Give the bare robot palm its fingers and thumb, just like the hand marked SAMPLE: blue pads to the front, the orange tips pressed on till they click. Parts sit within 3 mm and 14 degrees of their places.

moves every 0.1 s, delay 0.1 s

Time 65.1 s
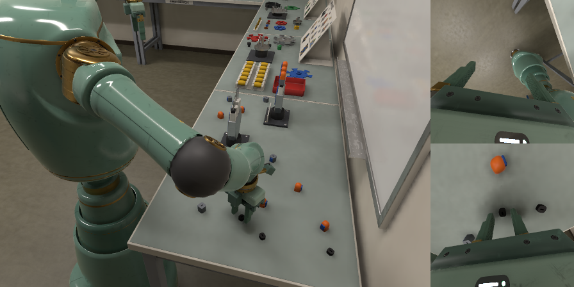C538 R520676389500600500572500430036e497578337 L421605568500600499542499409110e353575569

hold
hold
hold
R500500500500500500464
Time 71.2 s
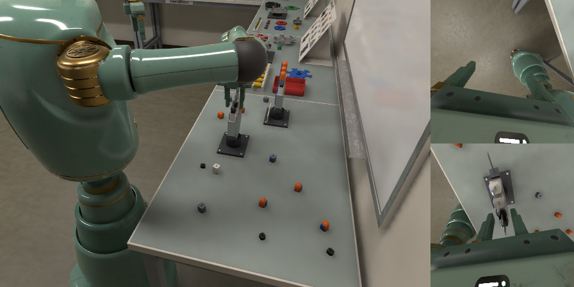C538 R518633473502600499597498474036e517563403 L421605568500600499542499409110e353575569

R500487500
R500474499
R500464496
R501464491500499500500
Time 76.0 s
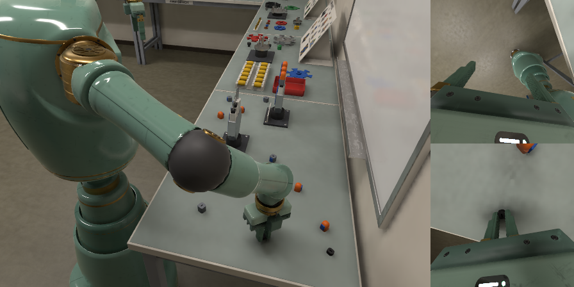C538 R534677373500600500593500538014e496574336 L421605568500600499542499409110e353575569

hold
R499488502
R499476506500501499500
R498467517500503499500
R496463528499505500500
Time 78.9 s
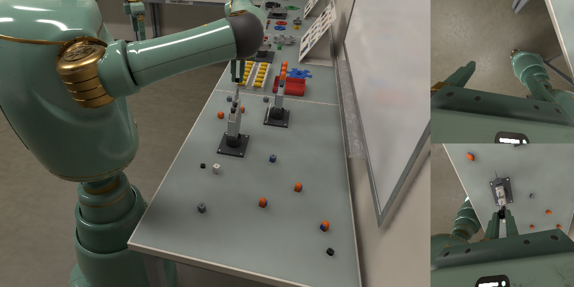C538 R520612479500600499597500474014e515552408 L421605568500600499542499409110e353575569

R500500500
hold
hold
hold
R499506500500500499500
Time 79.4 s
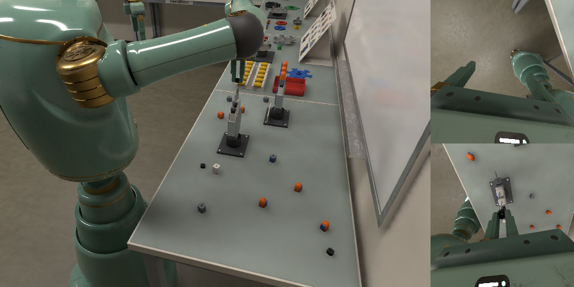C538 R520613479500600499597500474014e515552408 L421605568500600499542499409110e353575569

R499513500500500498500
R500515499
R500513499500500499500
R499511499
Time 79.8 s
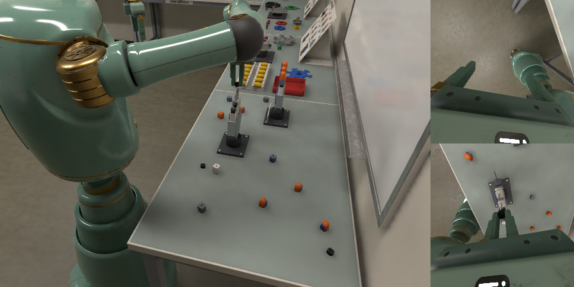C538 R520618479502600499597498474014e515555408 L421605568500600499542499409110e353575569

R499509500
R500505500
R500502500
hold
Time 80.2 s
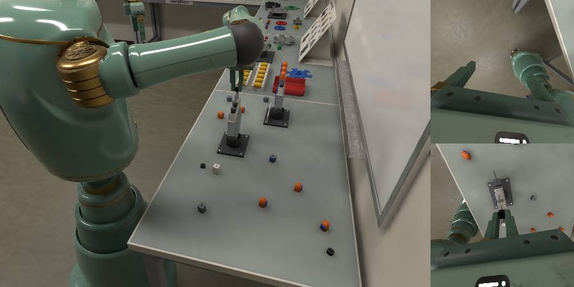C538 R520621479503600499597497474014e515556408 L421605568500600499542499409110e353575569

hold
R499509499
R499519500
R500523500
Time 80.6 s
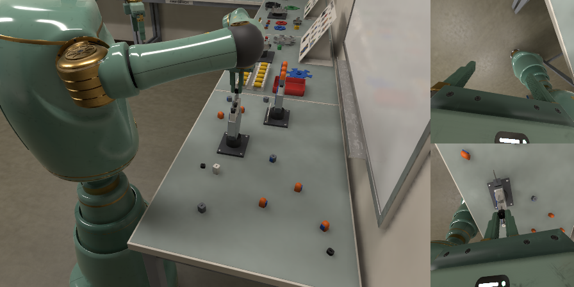C538 R520625479503600499597497474014e515559409 L421605568500600499542499409110e353575569

R499521500500500500522
R499512500
R499504499
hold
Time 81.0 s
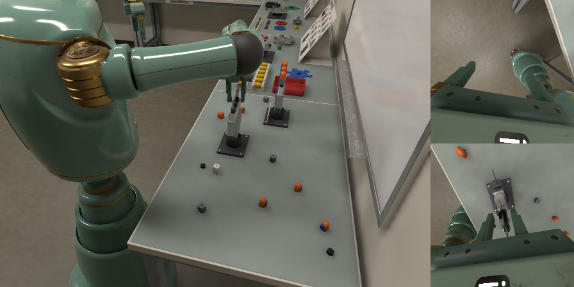C538 R520631479503600499597497474036e516562409 L421605568500600499542499409110e353575569

hold
hold
R500487500
R500474499
R499464495
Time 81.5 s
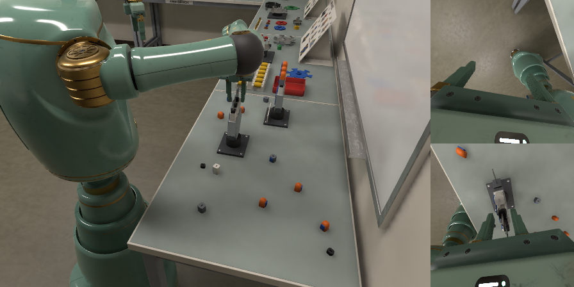C538 R520627479503600499597497474036e515559408 L421605568500600499542499409110e353575569

R497462490500502500500
R492473478500504501500
R488490465500505501500
R485506455500507501500
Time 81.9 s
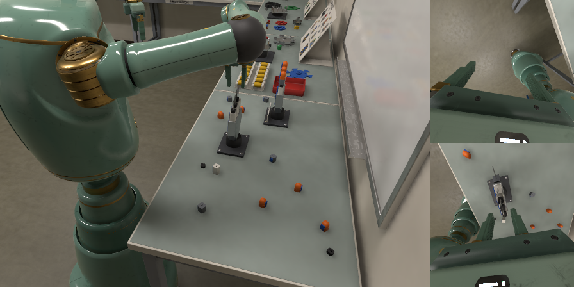C538 R517615472503600499596497471036e516552399 L421605568500600499542499409110e353575569

R483517451500508501500
R482524450499509501500
R482527451499510501500
R483530453500509501500
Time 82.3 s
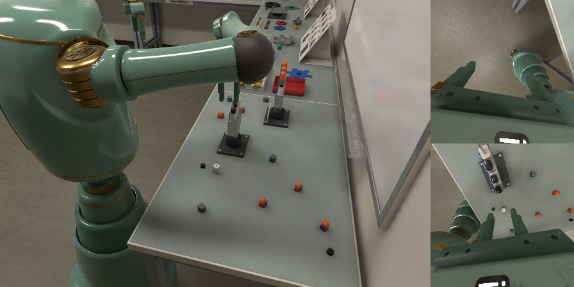C538 R510622452502600499591498459036e517557379 L421605568500600499542499409110e353575569

R483531454500509501500
R483532454500509501500
R484532455500509501500
R484532456500509501500
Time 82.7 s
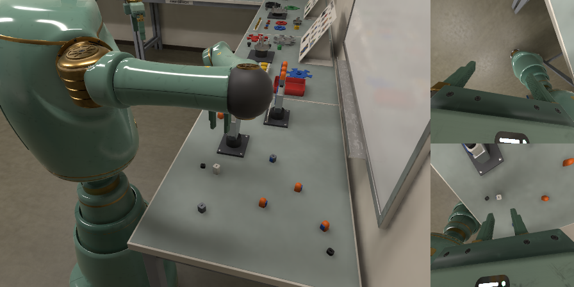C538 R504636432501600500585499447036e513566361 L421605568500600499542499409110e353575569

R484533456500509501500
R484534457500509501500
R485535458500509501500
R486536460500509501500
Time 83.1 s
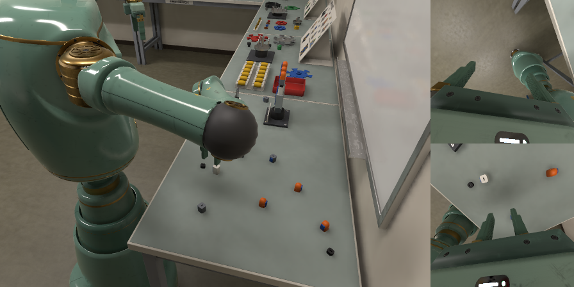C538 R497650414500600500577500436036e503573344 L421605568500600499542499409110e353575569

R486536463500508500500
R489531470500505500500
R492522478e488502489
R496512488500501500500
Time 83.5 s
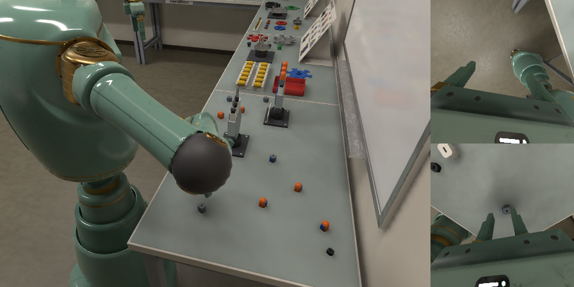C538 R492665399500600500571500430036e495577335 L421605568500600499542499409110e353575569

hold
hold
hold
hold
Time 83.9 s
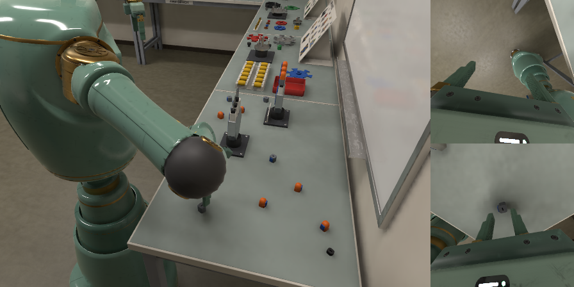C538 R492667397500600500571500429036e494576335 L421605568500600499542499409110e353575569

hold
hold
R500500501
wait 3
R500509500500498500500
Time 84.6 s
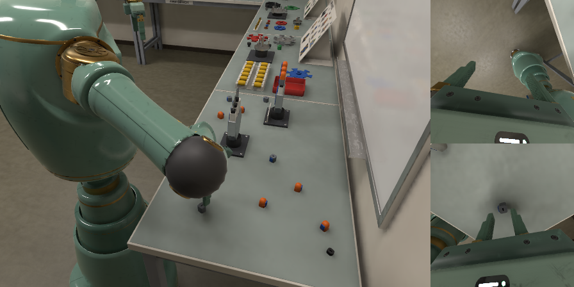C538 R492667398500600500571500429036e495577335 L421605568500600499542499409110e353575569

R501517500500496500500
R501520500
R500517500501498500500
R499513500
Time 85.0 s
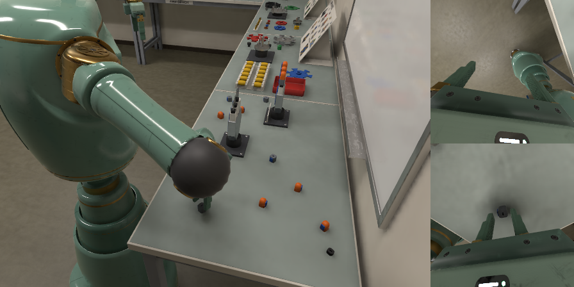C538 R492674398500600500573500432036e496580338 L421605568500600499542499409110e353575569

R499509500
R500505500
hold
hold
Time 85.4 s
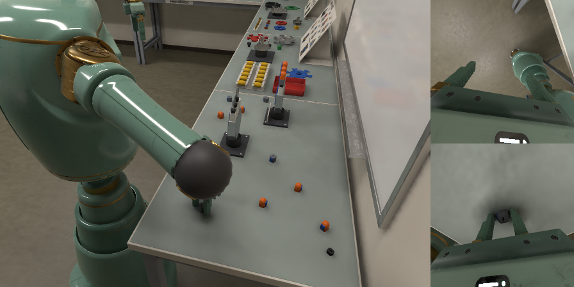C538 R492677398500600500574500433036e497581338 L421605568500600499542499409110e353575569

R499499499500500500464
hold
R500500500
hold
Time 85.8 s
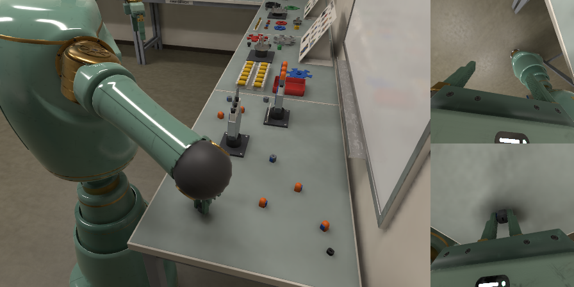C538 R492677397500600500574500433021e497581338 L421605568500600499542499409110e353575569

hold
hold
R501489501
R504477505
R510468514499498500500
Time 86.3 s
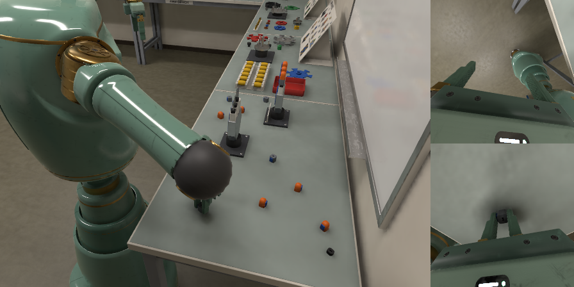C538 R492674398500600500574501432021e496579337 L421605568500600499542499409110e353575569

R516464523499496500500
R521462530499494500500
R522463532500492500500e521483525
R522465533500492500500e521483527
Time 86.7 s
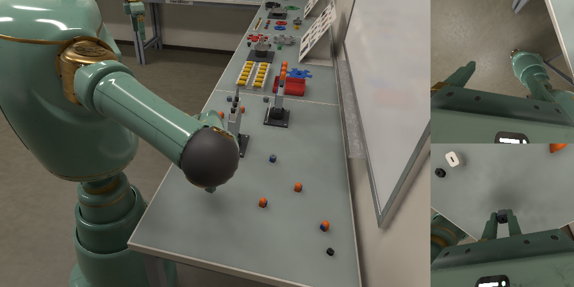C538 R500659409500600500578500438021e503573344 L421605568500600499542499409110e353575569

R522465534500492500500e519485528
R520465536499493500500e519484530
R517465537500493499500e517483533
R515465538500492499500e515482532
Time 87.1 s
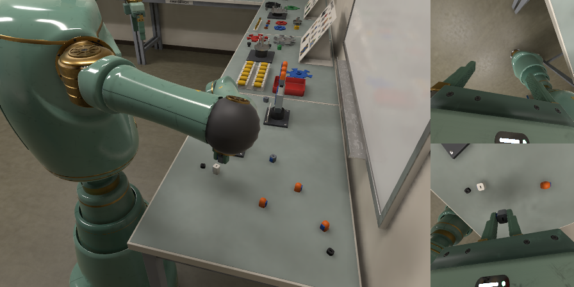C538 R508643424500600500585500447021e511566357 L421605568499600499542499409110e353575569

R513465538500492500500e513481534
R510465539500493500500
R507466540500493500500
R505467541500492500500
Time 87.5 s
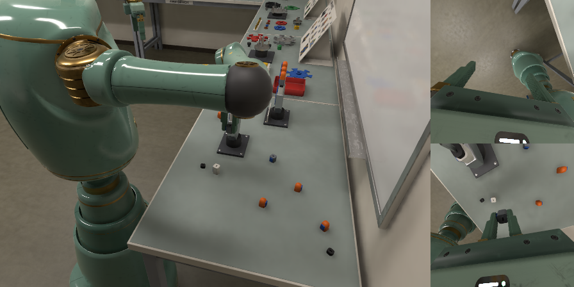C538 R513628440500600500590500457021e516558372 L421605568500600499542499409110e353574569

R504467542500492500500
R504470544500493499500
R505475546500493499500
R508483548500493500500
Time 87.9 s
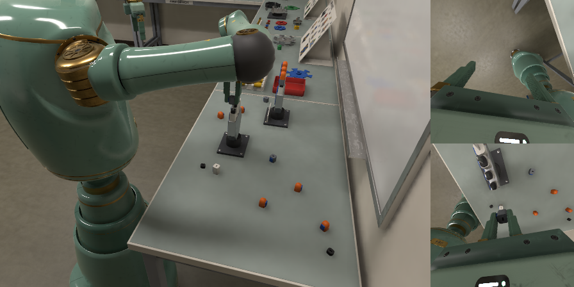C538 R515615459500600499594500467021e516551391 L421605568500600499542499409110e353574569

R510490548501494500500
R510498539501496499500
R508503528
R505503514
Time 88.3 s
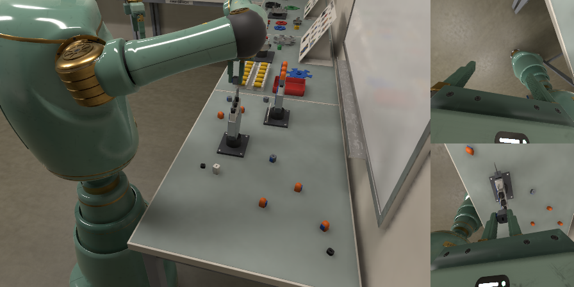C538 R519612478500600499597500475021e514550408 L421605568499600499542499409110e353574569

hold
hold
hold
hold
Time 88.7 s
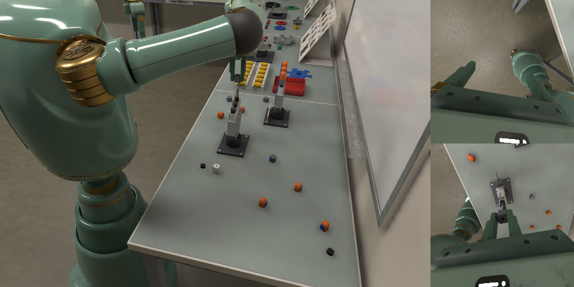C538 R520612480500600499597500474021e514550409 L421605568500600499542499409110e353575569

hold
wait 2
R500506500
R499513500
R499515500
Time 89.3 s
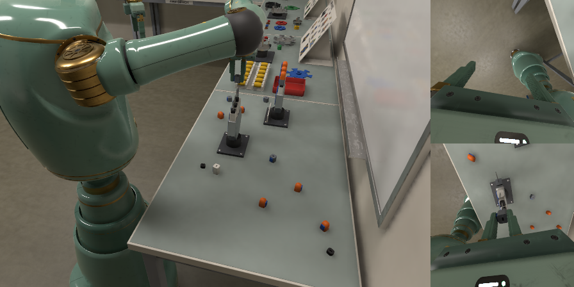C538 R520614480500600499597500474021e514552409 L421605568500600499542499409110e353575569

R500513500
R500511499
R499509499
R499505500
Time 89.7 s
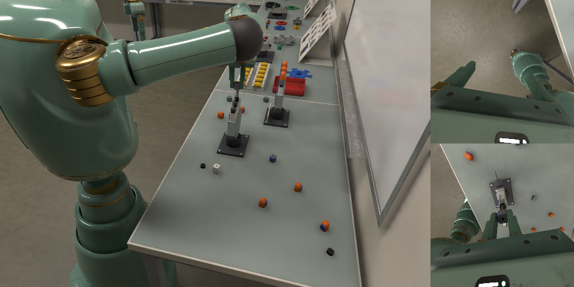C538 R520620480500600499597500474021e515555409 L421605568500600499542499409110e353575569

hold
hold
R500507500
R500514500
